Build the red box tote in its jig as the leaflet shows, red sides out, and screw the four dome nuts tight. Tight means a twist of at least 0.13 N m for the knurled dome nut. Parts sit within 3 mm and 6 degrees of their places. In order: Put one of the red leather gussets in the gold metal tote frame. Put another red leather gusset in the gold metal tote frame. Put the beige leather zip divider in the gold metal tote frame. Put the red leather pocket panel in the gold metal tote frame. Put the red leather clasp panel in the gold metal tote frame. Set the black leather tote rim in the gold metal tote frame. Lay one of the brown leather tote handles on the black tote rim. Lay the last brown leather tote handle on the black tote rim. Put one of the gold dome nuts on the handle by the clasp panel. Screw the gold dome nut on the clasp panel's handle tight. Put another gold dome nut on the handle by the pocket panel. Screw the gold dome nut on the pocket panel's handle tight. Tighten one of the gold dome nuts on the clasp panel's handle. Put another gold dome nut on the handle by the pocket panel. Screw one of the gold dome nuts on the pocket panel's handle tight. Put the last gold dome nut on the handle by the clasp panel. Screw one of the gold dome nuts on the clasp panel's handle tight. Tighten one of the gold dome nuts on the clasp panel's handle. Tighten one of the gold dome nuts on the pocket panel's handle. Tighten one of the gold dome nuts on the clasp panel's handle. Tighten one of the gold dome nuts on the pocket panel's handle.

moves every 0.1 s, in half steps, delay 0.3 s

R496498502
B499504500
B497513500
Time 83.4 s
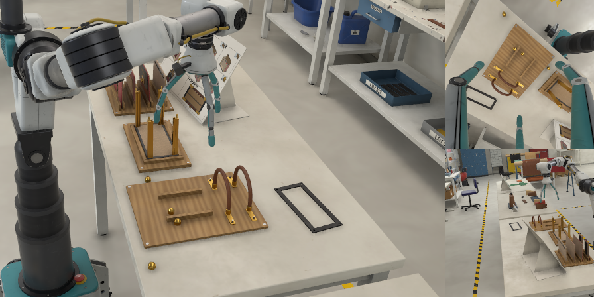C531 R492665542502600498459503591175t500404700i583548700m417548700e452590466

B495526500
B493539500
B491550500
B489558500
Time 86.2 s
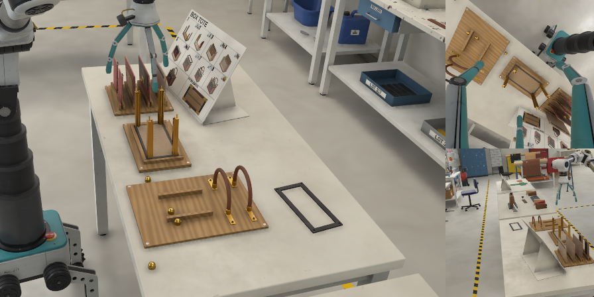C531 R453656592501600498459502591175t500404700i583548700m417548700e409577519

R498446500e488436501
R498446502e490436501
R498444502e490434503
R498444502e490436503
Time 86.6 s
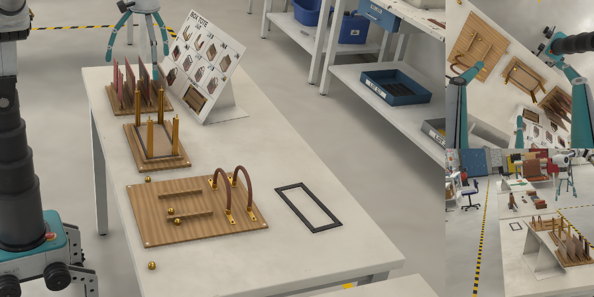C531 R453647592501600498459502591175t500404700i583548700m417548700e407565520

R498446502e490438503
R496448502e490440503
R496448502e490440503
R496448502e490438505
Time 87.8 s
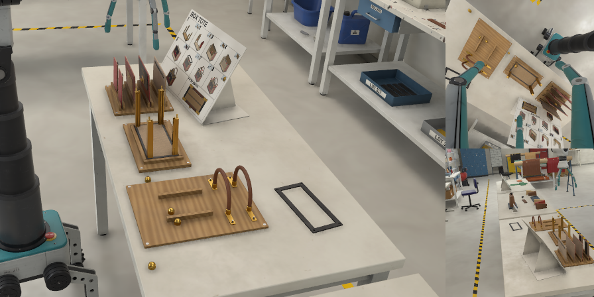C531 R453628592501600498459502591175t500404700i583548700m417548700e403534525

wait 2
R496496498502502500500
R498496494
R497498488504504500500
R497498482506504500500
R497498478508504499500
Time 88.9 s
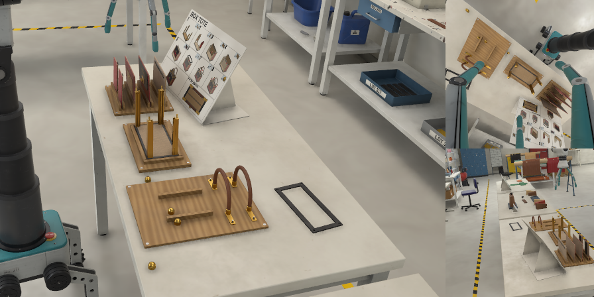C531 R454628590501600501461499592175t500404700i583548700m417548700e400536521

R490510473514506503500
R490516477516504503500e478570445
R489518481516502503500e482578445
R487524487518500503500e488586447
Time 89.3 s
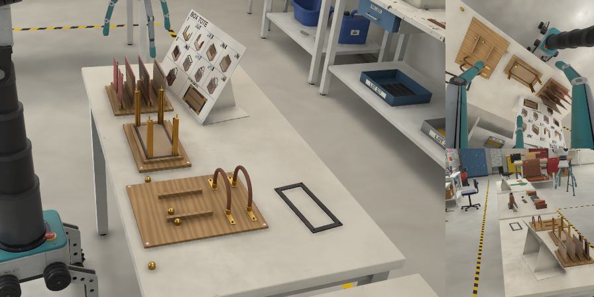C531 R453629585501600507464494593175t500404700i583548700m417548700e397543514

R486526495518498503500e491590451
R484530503518496505500e497594456
R485532513518494505500e505598462
R486532523518490505500e514600469
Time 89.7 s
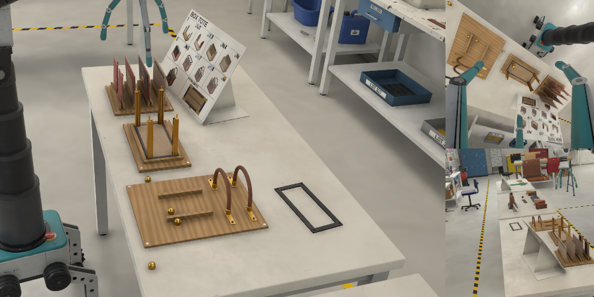C531 R452632582500599517466484593175t500404700i583548700m417548700e394554506

R484532535520488505500e520598477
R483532543518484505500e529596484
R482530553518480505500e538592493
R482528561516476503500e546584503
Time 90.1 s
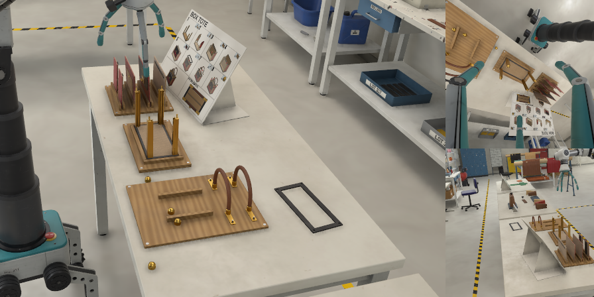C531 R449637584497596528464473589175t500404700i583548700m417548700e394569500

R483524567512472501500e553576508
R481520573510470499500e559566518
R479516576508468497500
R477512576506468498500
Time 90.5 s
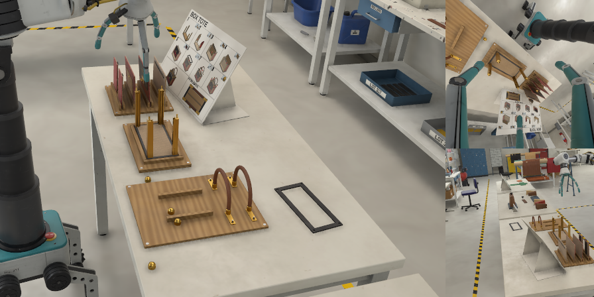C531 R447642592491592537456463582175t500404700i583548700m417548700e400585498

R477508574504466496500e567534536
R477504572500466494500
R477500570497466490500
R478500566495466488500e571518549
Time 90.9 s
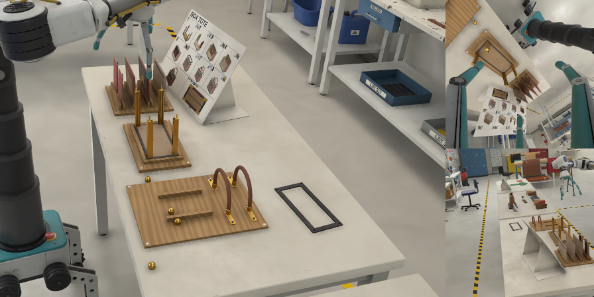C531 R444646604485590540443459571175t500404700i583548700m417548700e412595502

R480498557493466486500
R481496551489466487500
R483494543487468485500
R484494537485470485500
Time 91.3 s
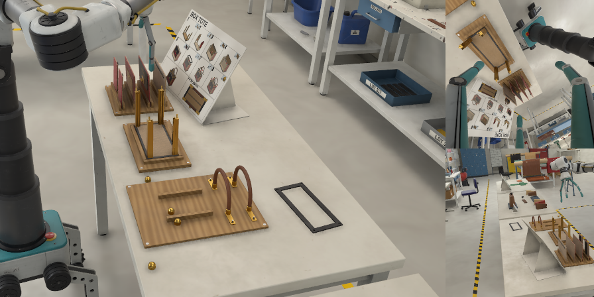C531 R441647614481591536429462559175t500404700i583548700m417548700e425602511

R488492531485474483500
R490492523483476483500
R495492518483478483500
R499492512483480483500
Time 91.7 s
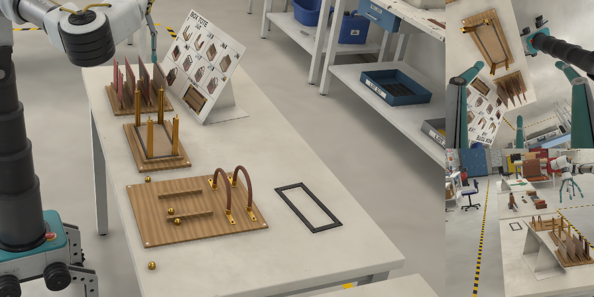C531 R439647620483595526416472547175t500404700i583548700m417548700e436603521

R501490508483482483500
R502490504485486483500e496374502
R502490502485488485500e467296486
R504490498487490485500
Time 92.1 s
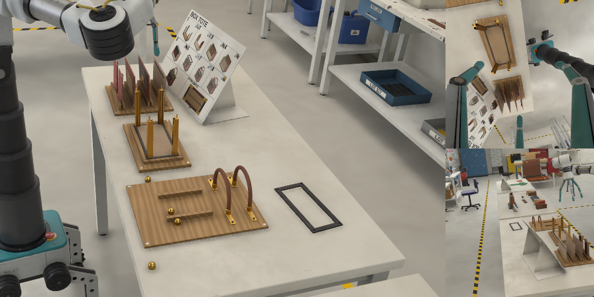C531 R440646623489598516409484537175t500404700i583548700m417548700e444602531

R505496492487492487500e461340489
R511486487487494487500
R509486487489496489500e474414498
R505490492491498493500
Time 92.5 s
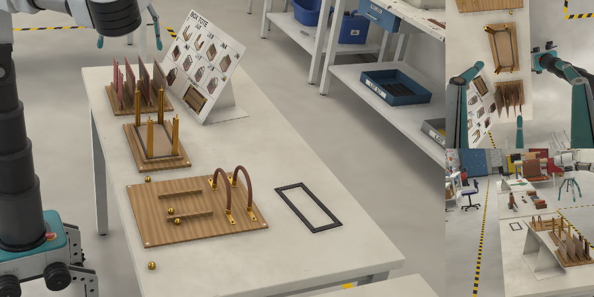C531 R440645623495600507405493530175t500404700i583548700m417548700e446588535

hold
hold
R498498500498500498500
hold
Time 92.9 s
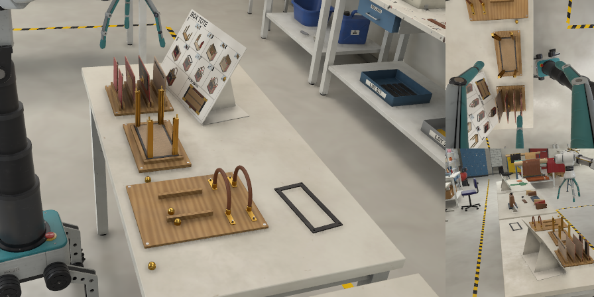C531 R443643621502600501404501528175t500404700i583548700m417548700e443571535

hold
hold
hold
R496496502
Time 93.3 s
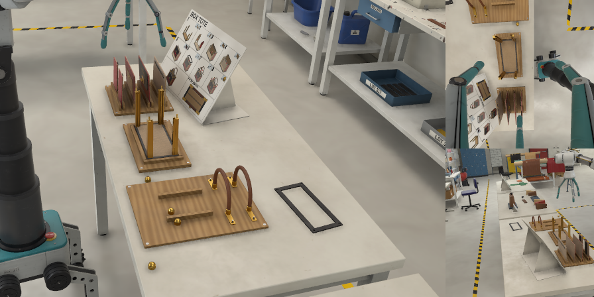C531 R443643621502600500404502528175t500404700i583548700m417548700e443570536

R494496502
hold
R494496502
hold
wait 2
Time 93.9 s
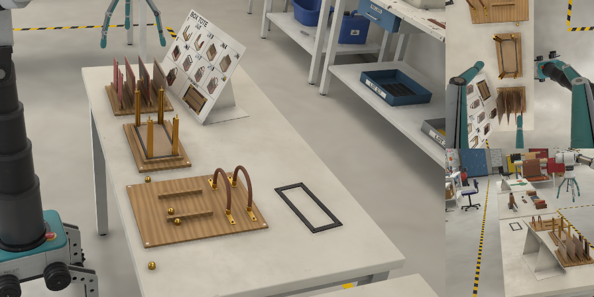C531 R443643621503600500404503528175t500404700i583548700m417548700e443570536

R493504509500496500500t500504500i497498500m503498500
R489512519500494500500t500509500i492495500m508495500
R484524535500490500500t500512500i490494500m510494500
R481534549500486500500t500511500i490495500m510495500
R476546564500480500500t500511500i490495500m510495500e530494556
R473554572500478500500t500511500i490495500m510495500
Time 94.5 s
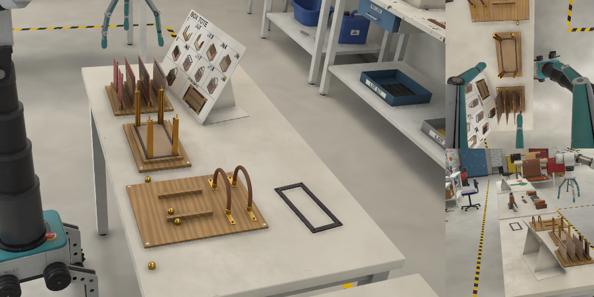C531 R442644622502600500403502526165t500411700i577544700m423544700e443570537

R469558578502476500500t500511500i491494500m509494500
R467560582502476500500t500511500i491494500m509494500
R468560584502474500500t500511500i491494500m509494500
R470560584502474500500t500511500i490495500m510495500
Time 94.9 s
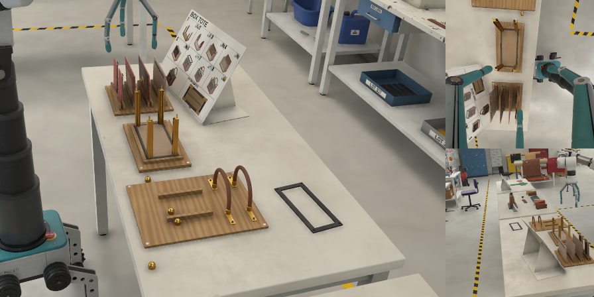C531 R439652632502600500401502515136t500426700i564538700m436538700e448569547

R470560584502474500500t500511500i490495500m510495500
R469560582502474500500t500511500i490495500m510495500e525516597
R467560582502474498500t500511500i490494500m510494500
R468560584502474498500t500512500i490494500m510494500
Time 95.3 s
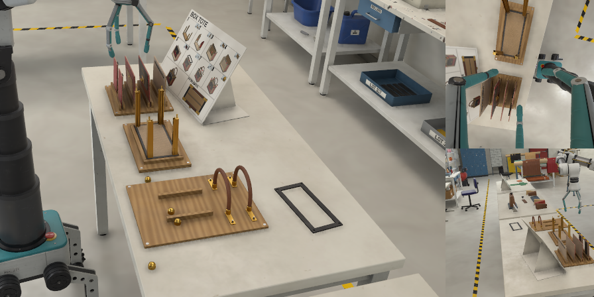C531 R435662645502600500400502501109t500440700i553531700m447531700e455570563

R468562584500474500500t500512500i490494500m510494500
R470562584500476500500t500512500i490494500m510494500
R473556576500478500500t500512500i490494500m510494500
R474548566502480500500t500512500i489494500m511494500
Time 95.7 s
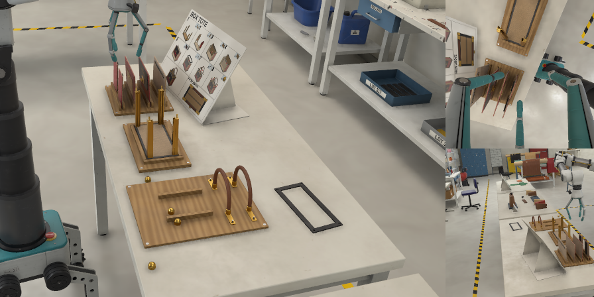C531 R431672659502600501401503486080t500455700i540524700m460524700e459572580

R479536550502484500500t500513500i489494500m511494500
R482526535502488500500t500506500i490494500m510494500
R489516521t500505500i495497500m505497500
Rt500504499i497498499m503498499
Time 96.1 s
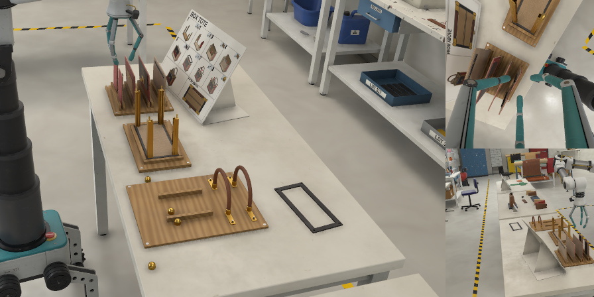C531 R428681671502600501403502474050t500470700i528516700m472516700e460578596

R496502504t500510497i490494496m510494496
Rt500501500i499499500m501499500
Rt500497501
hold
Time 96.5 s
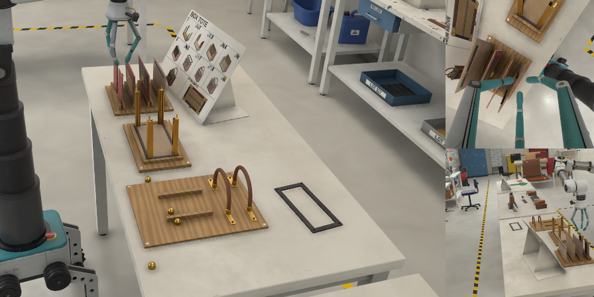C531 R426684675502600501404502471032t500479699i520512699m480512699e460580601

R496502500t500494500i505503500m495503500
R494510500
R494520500t500497500i503502500m497502500
R492530501
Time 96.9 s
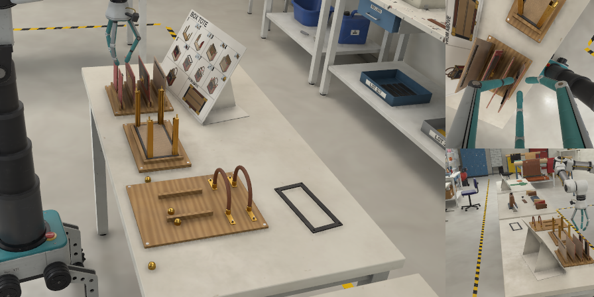C531 R426684675502600501404502470031t500478700i519511700m481511700e460581602

R492536501
R492540501
R492538503
R492534503e501514508
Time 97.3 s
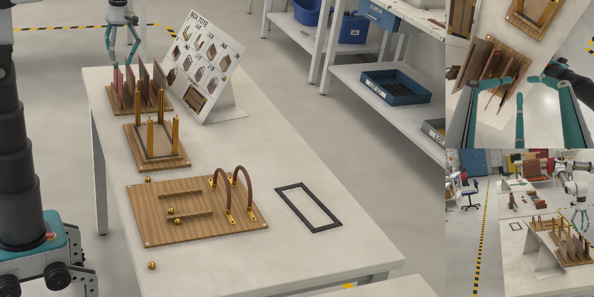C531 R426688675502600501405502470040t500474699i523513699m477513699e460582602

R494524502
R496514500
hold
hold
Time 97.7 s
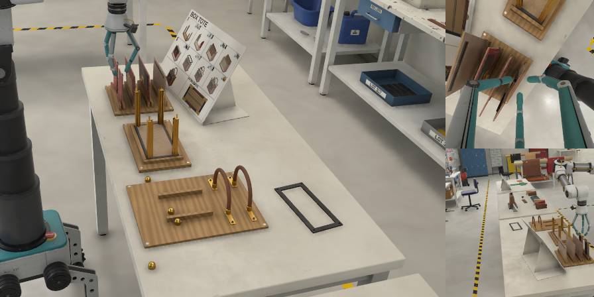C531 R425694675502600501404502471040t500474699i523513699m477513699e460586604

hold
R496500500t500503500i498499500m502499500
Rt500504499i495497499m505497499
R496502500t500512496i485491495m515491495
Rt500502500i498499500m502499500
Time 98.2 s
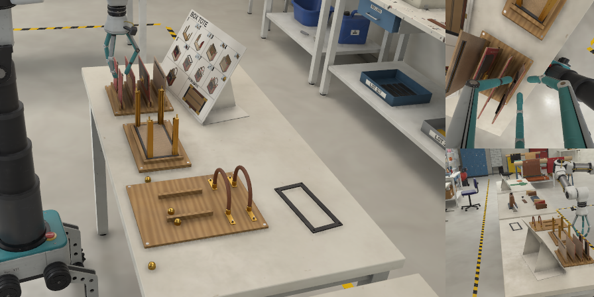C531 R425695675502600501404502470040t500474699i523513699m477513699e460586605

R498502500t500509498i490494497m510494497
R498502500t500495503i507504503m493504503
R498504500t500495502
R496506502t500491503
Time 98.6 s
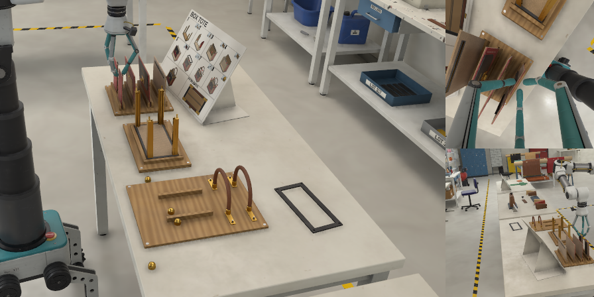C531 R425696675502600501404502470018t500483697i512507697m488507697e460586605

R496508502
R496510502t500496501
R496510500
R496512500
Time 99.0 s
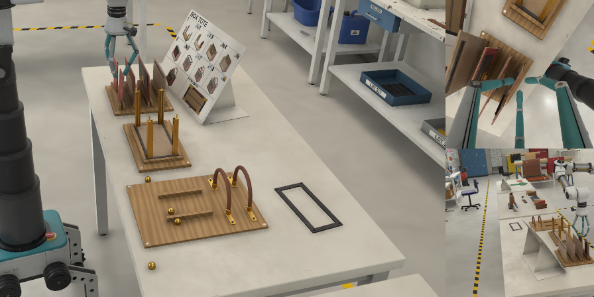C531 R425696675502600502404502470030t500478699i518511699m482511699e460586605

R496512500t500498501
R496512500i498499500m502499500
R498504500t500502499i496498500m504498500
hold
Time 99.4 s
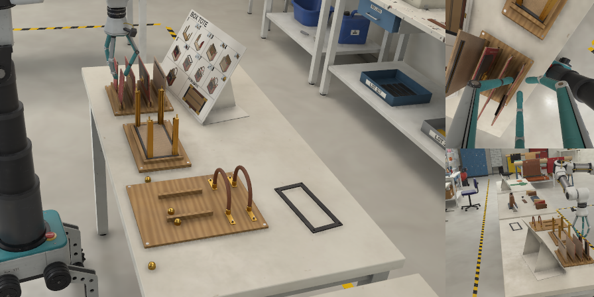C531 R425697675502600502404503471033t500475700i519511699m481511699e460587605

Ri496498500m504498500
Ri496497500m504498500
Ri496497500m504498500
Ri496498500m504497500
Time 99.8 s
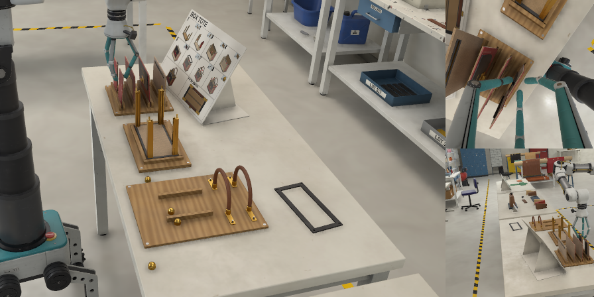C531 R425699675502600501404502470028t500476700i516509699m484509699e460588606

Ri496498500m504497500
Ri496498500m504497500
Ri496498500m504498500
Ri496498500m504498500
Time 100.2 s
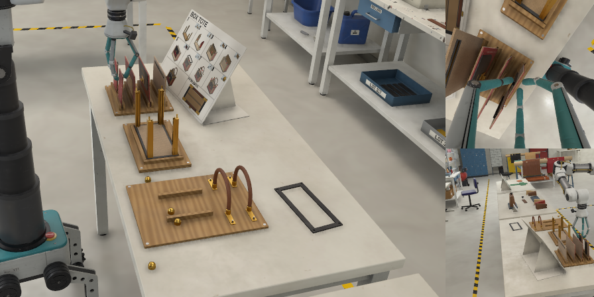C531 R425699675502600501404502470020t500477699i511506699m489507699e460588605

Ri496498500m504498500
Ri496497500m504498500
Rt500505499i495497498m505497498
Rt500514496i485491492m515492492
